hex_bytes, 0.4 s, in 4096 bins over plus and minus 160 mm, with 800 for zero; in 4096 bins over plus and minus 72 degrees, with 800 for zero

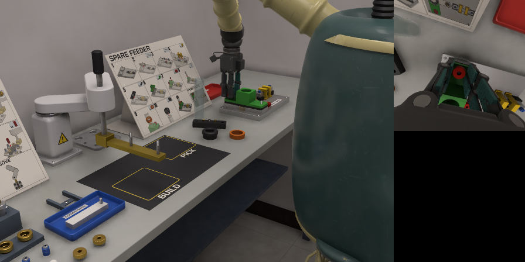R 127 524 1650, 0 100 0, 57 0 82, 31. Base. Camera 1449, 0 38 92, 100 0 0

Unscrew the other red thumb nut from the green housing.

803802805804802807DD8800800800
